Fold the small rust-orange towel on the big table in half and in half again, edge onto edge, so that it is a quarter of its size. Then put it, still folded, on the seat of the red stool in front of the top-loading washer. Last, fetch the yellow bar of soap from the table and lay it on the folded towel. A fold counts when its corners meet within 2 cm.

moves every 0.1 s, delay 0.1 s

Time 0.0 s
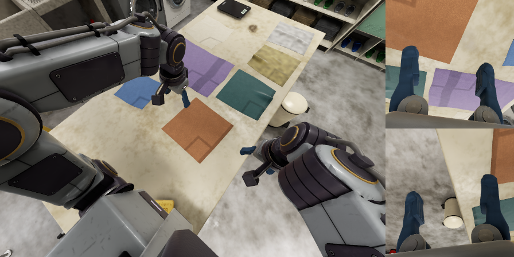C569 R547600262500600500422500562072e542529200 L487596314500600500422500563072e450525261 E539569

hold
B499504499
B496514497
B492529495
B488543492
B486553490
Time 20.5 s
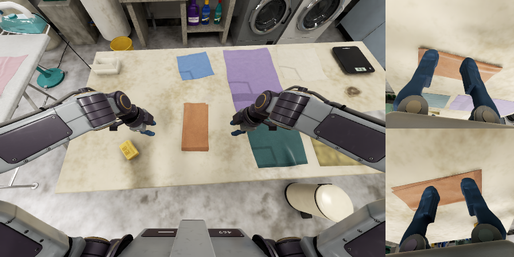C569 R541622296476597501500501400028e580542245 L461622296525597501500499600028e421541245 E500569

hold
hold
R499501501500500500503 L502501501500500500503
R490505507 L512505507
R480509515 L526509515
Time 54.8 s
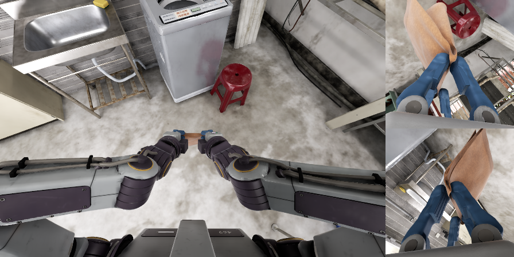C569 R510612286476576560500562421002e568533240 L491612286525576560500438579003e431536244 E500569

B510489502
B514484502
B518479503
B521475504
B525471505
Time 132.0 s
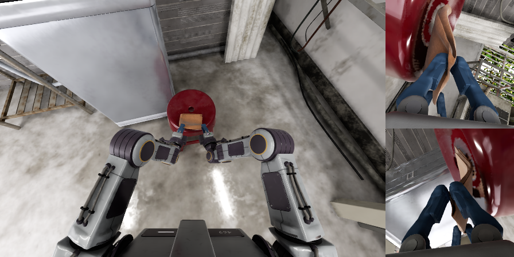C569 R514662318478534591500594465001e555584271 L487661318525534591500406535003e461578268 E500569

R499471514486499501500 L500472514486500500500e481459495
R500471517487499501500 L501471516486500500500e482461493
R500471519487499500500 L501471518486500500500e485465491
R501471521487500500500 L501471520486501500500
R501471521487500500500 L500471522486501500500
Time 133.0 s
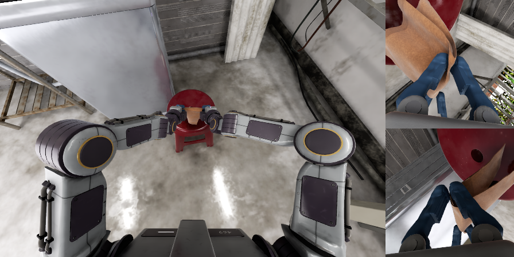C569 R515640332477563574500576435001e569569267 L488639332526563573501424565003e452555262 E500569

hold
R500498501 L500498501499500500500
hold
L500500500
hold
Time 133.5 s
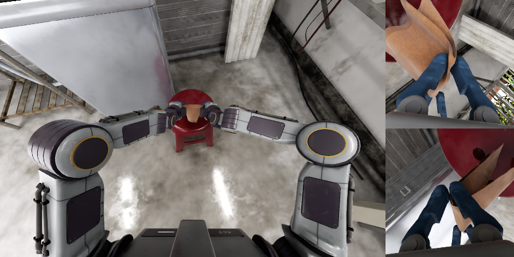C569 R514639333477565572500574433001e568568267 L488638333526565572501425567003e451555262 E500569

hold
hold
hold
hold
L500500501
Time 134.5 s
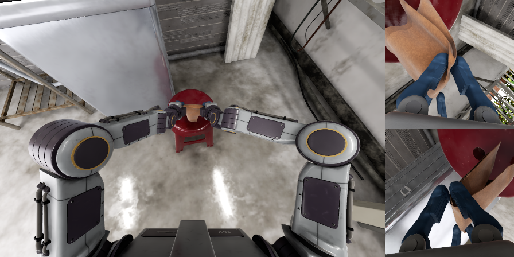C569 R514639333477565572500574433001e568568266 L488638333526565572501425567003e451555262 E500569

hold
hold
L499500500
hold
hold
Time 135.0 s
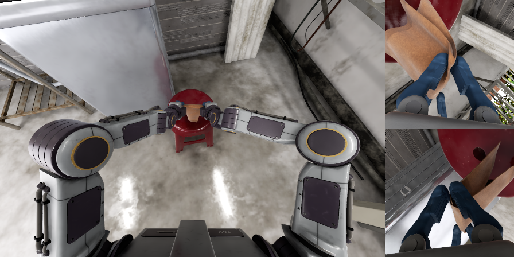C569 R514639333477565572500574433001e568568266 L488638333526565572501425567003e451555262 E500569

hold
hold
L500500500
hold
hold
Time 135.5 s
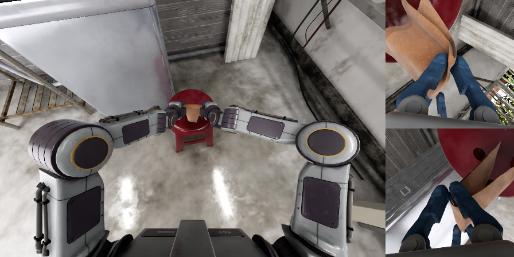C569 R514639333477565572500574433001e568568266 L488638333526565572501425567003e451555262 E500569

hold
hold
hold
hold
hold
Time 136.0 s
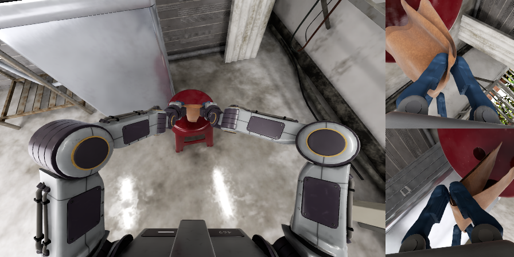C569 R514639333477565572500574433001e568568266 L488638333526565572501425567003e451555262 E500569

hold
hold
hold
hold
hold
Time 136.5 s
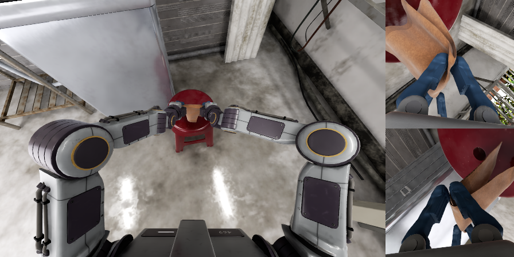C569 R514639333477565572500574433001e568568266 L488638333526565572501425567003e451555262 E500569

hold
hold
hold
hold
hold
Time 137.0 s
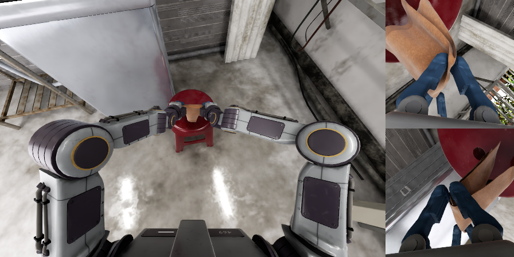C569 R514639333477565572500574433001e568568266 L488638333526565572501425567003e451555262 E500569

hold
hold
hold
hold
hold
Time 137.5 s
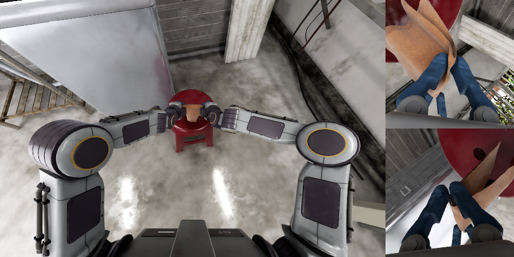C569 R514639333477565572500574433001e568568266 L488638333526565572501425567003e451555262 E500569

hold
hold
hold
hold
hold
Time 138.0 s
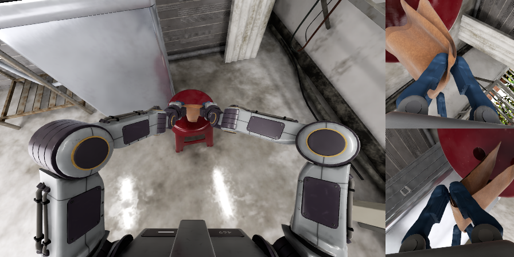C569 R514639333477565572500574433001e568568266 L488638333526565572501425567003e451555262 E500569

hold
hold
hold
hold
hold
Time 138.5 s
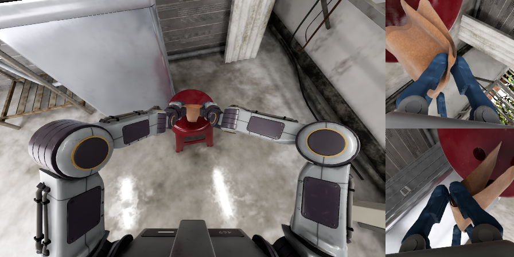C569 R514639333477565572500574433001e568568266 L488638333526565572501425567003e451555262 E500569

hold
hold
hold
hold
hold
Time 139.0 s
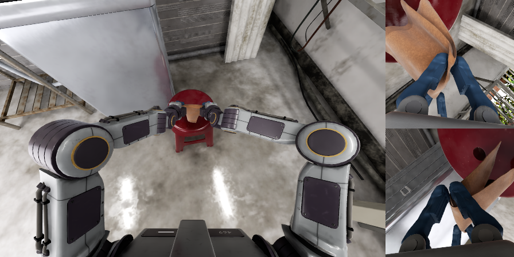C569 R514639333477565572500574433001e568568266 L488638333526565572501425567003e451555262 E500569

hold
hold
hold
hold
hold
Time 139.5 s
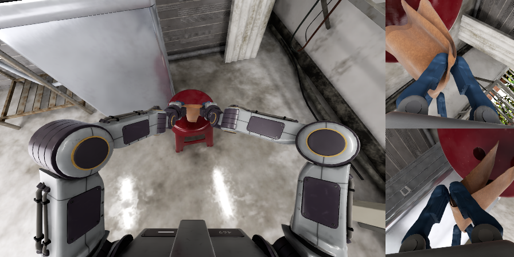C569 R514639333477565572500574433001e568568266 L488638333526565572501425567003e451555262 E500569

hold
hold
hold
hold
hold
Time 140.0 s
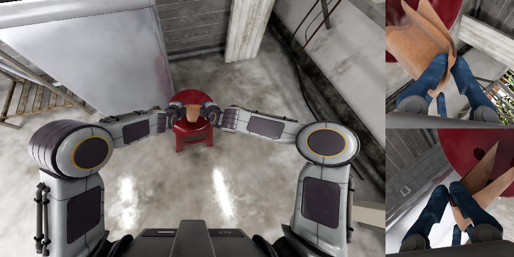C569 R514639333477565572500574433001e568568266 L488638333526565572501425567003e451555262 E500569

hold
hold
hold
hold
hold
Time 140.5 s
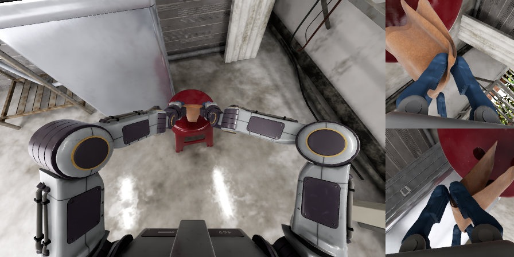C569 R514639333477565572500574433001e568568266 L488638333526565572501425567003e451555262 E500569

hold
hold
hold
hold
hold
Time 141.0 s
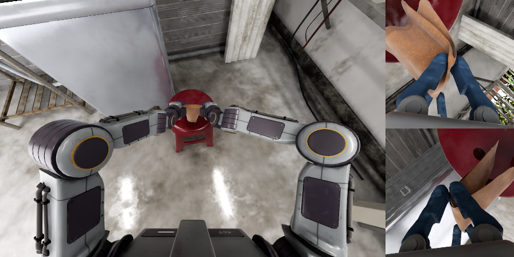C569 R514639333477565572500574433001e568568266 L488638333526565572501425567003e451555262 E500569

hold
hold
hold
hold
hold
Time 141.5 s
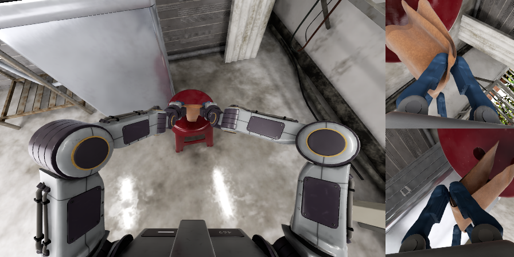C569 R514639333477565572500574433001e568568266 L488638333526565572501425567003e451555262 E500569

hold
hold
hold
R500498510501501500500 L500498510501499500500
R501496520502501500500 L500495520502499500500
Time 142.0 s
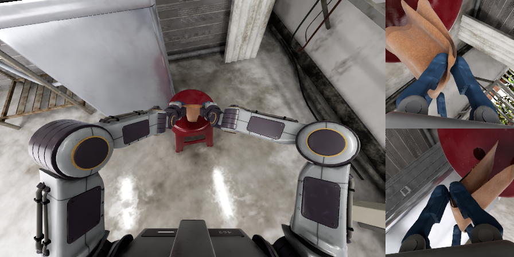C569 R514639334477565572499574433001e568568267 L488638334526564572501425567003e451555262 E500569

R501493533504500500500 L500493532503499500500
R501492541505500500500 L500491540505500501500
R500494546506500500500 L500494545506500501500
R500498547507500500500 L500498547506500500500
R501504547507500500500 L500504547506500500500
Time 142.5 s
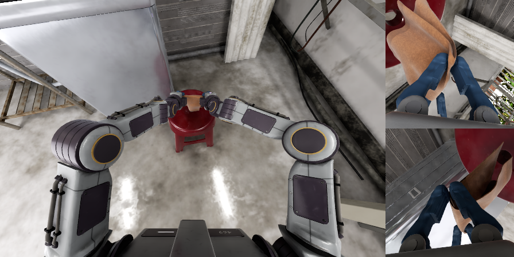C569 R515637351477560577499579439001e562572269 L488636351525560576501421562003e454563266 E500569

R501508546506500500500 L499508546506500500500
R501510542506500500500 L499510542506500500500
R500510537505500500500 L500510537505500500500
R501508530505500500500 L500509530505500500500
R500508523504500500500 L500508523
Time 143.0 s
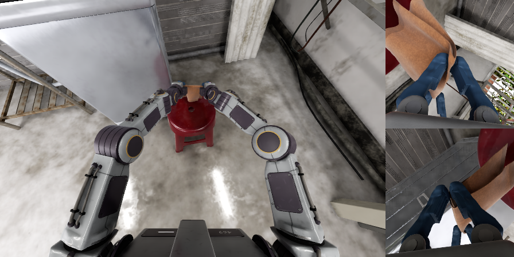C569 R515641367477555581499583444001e550587271 L488640367525555580501417556003e457583270 E500569

R500508511 L500509511
R500511499500500500500 L499511499500499500500
R500514489498500500500 L499515489498499500500
R500517483496500500500 L499517482497500500500
R500518479496500500500e518492502 L500518478496500500500
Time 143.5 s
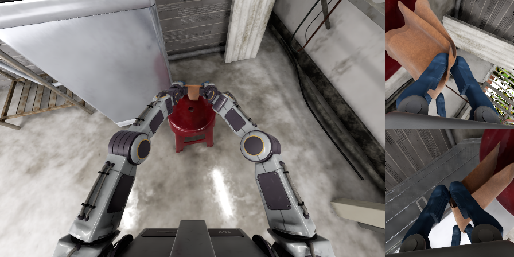C569 R515645366477555580499583444002e549591271 L488644366524555580501417556003e458587270 E500569

R500518476496500500500 L499518476495500500500
R500517474496500500500 L499518474495500500500e491484500
R500516473495500500500 L499517474495500500500e492486500
R500517473495500500500 L500517474496500500500
R500517474496500500500 L499517474496500500500
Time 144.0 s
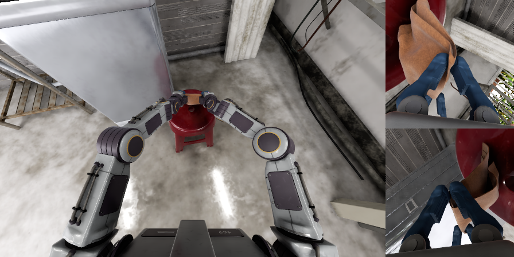C569 R515652356477559577499579439002e556587271 L488651356524560577501421561003e455580270 E500569

R500517474496500500500 L500517474496500500500
R500518474496500500500 L500517474496500500500
R500518474496500500500 L500517474496500500500
R500518474496500500500 L499518474496500500500
R500518474496500500500 L499518474496500500500
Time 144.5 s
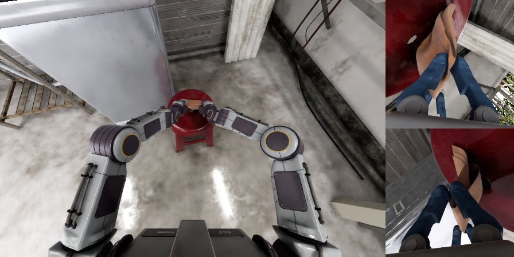C569 R514659345477563574499576435002e560586271 L488658345525563573501424565003e454577270 E500569

R500518474496500500500 L499517474496500500500
R500517474496500500500e509504500 L500517474496500500500
R500517474496500500500 L500517475496500500500
R500517474 L500518475496500500500
R500518475497500500500 L499517476
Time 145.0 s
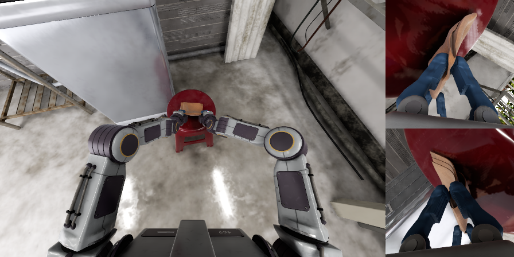C569 R515667335477567571499572431002e563587270 L488666335525567570500428569003e454577270 E500569

R499516477 L499515477498500500500
R499513479498500500500 L499513479498500501500e497503501
R500510482 L500510482e497503501
R500507486 L500507485e498500500
R500504491 L500504491
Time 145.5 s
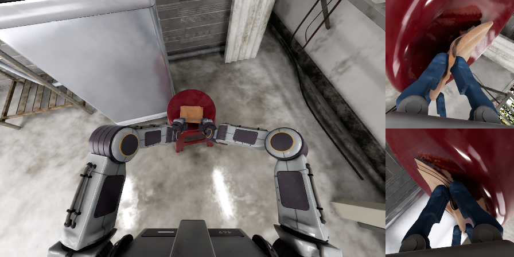C569 R514672326477568569499571430002e564589270 L488671326524569568501429571003e454578270 E500569

hold
hold
hold
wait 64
R500497501504500500500 L500497500504500499500
R500493501508499500500 L500493501509500499500
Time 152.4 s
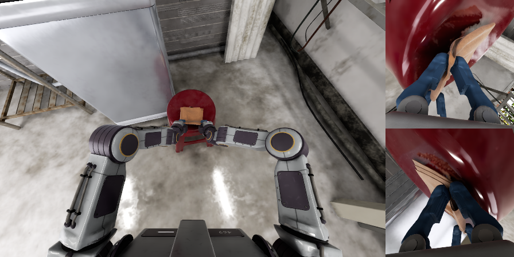C569 R514672325477568569499571430002e565589270 L488671325524569568501429571003e454577270 E500569

R501488502513499500500 L500489501514501499500
R501485503517499500500 L500486502517501500500
R500483505519500500500 L500484504519501500500
R500483507520500500500 L500483506520500500500
R500483509519500500500e491502501 L500484507519500500500
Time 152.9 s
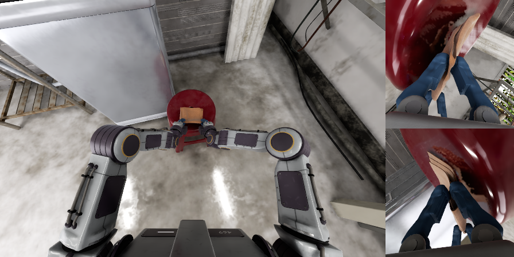C569 R514666327477551583500585447002e564588270 L488665326526551582501415553003e456578269 E500569

R500484509519500500500e489503502 L500485508518500499500
R501486508517500500500 L500487508517500499500
R500488507515500500500 L501489508515500499500
R500492505 L500493505510500500500
hold
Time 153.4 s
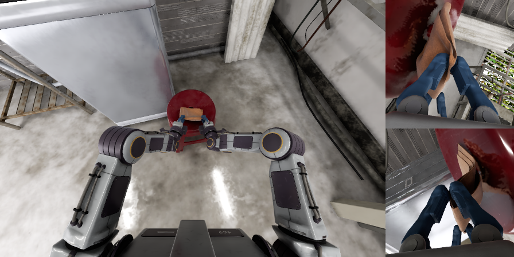C569 R514661330477533592500594466002e559588271 L488661329526533591500406534003e458581269 E500569

hold
hold
hold
hold
hold
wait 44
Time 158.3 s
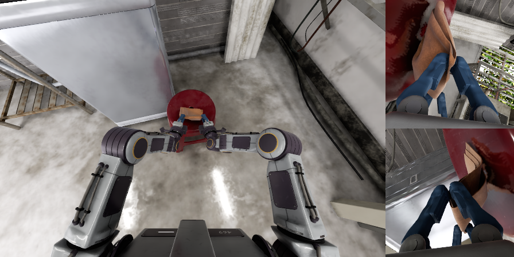C569 R514661330477531592500595468002e559589271 L488660329526530592500405531003e458581269 E500569

hold
hold
hold
hold
hold
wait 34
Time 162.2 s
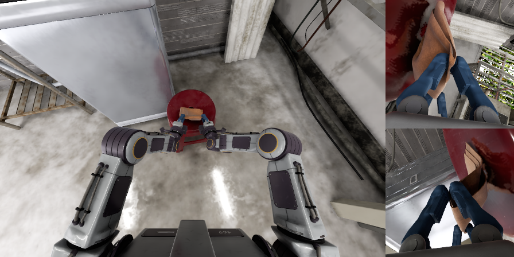C569 R514661330477531592500595468002e559589271 L488660329526530592500405531003e458581269 E500569

hold
hold
hold
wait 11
R500496503495500500500 L500496503495500500500
R500492506490500500500 L500491506489500500500
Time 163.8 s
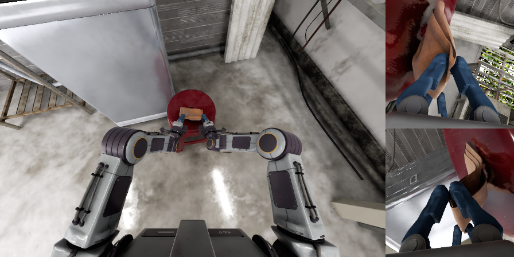C569 R514661330477531592500595468002e559588271 L488660329526530592500405531003e458581269 E500569

R500487509483500501500 L500486509483500500500e488473498
R500484510479500501500 L500483511479500500500e485468496
R500481510477500500500 L500481511477500500500e485467494
R500481510476500500500 L500480510476500501500e487470493
R501481510476500500500 L500481510475500501500
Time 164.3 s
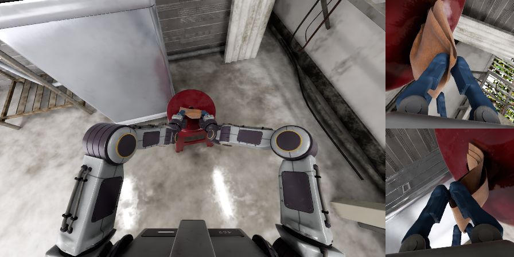C569 R514655333476552582499584446002e567581270 L488654333526552581500416554003e453569268 E500569

R501483510475500500500 L500482511475500501500
R501485510475500500500 L500484511475499500500
R500486511475500500500 L500486511475500500500
R500487511475500500500 L500487512475500500500
R500488511475500500500 L500489512475500500500
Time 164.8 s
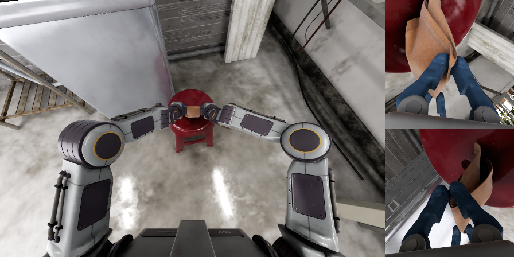C569 R515648338476577560499561421002e563575269 L488647338525577559501439579003e451564266 E500569

R500489510476501500500 L500489512476500500500
R501490510476501500500 L500489511477500500500
R501492509478501500500 L499489510478500500500
R500491510481501502500 L499491508480500500500
R498488512486501504500e456542496 L499492507485500500500
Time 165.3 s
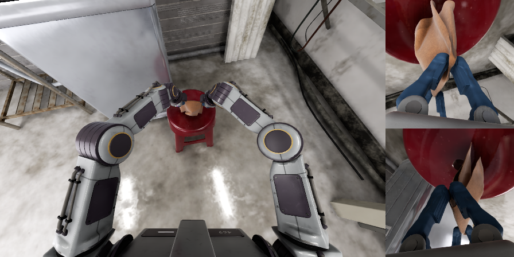C569 R515645343476593528498529404002e545581270 L488642343525593528501471596003e456574269 E500569

R497488506488500502500e475541496 L500495504489500500500
R498492500492498499500e491527498 L501497501
hold
hold
hold
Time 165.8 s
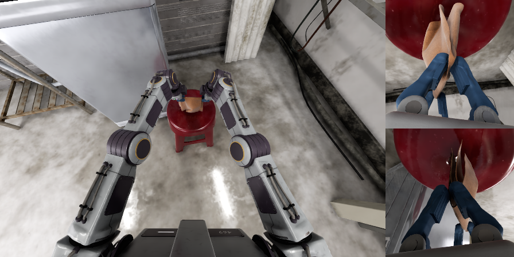C569 R514641344475595518498518402001e539591269 L488640344525595519501480598003e459585269 E500569

R501500500
hold
hold
hold
hold
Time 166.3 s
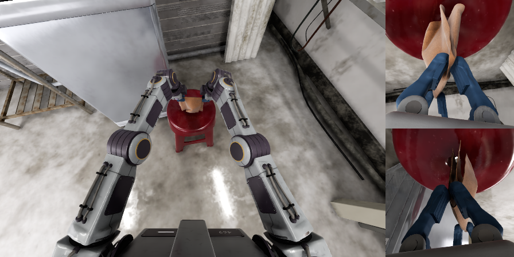C569 R515641344475595518499518402001e539591269 L488640344525595519501480598003e459585269 E500569

hold
hold
hold
hold
hold
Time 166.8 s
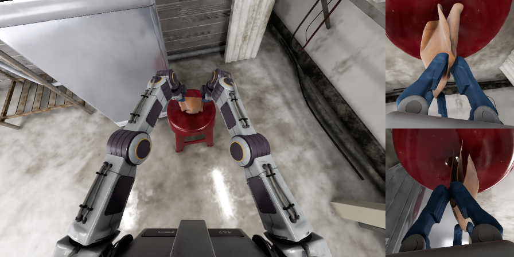C569 R515641344475595518499518402001e539591269 L488640344525595519501480598003e459585269 E500569

hold
hold
hold
hold
hold
